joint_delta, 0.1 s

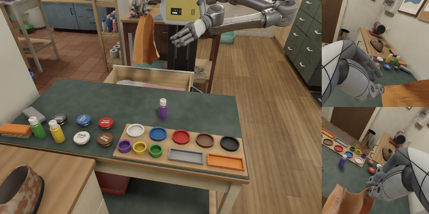R joints 79 60 -36 117 -114 102 -113, 567 -154 1135, 14 5 -99, 99 -5 14, 0, tips 17 42 136, 27 53 135, 6 53 137, -11 52 131. L joints 67 59 -78 129 4 -40 149, 594 -14 1034, 11 -87 -48, -99 -7 -10, 15, tips 16 -35 134, 25 -65 135, 6 -66 135, -11 -67 131. Torso joints 649. Base. Camera 1506 62 1376, -77 -11 -63, -15 99 0

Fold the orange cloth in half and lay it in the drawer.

R527499467488504506493500t502517495i496491497m500495497r500500500 L429506549470469597505502t499502500i500499500m500499500r500499500 T501 B500500500
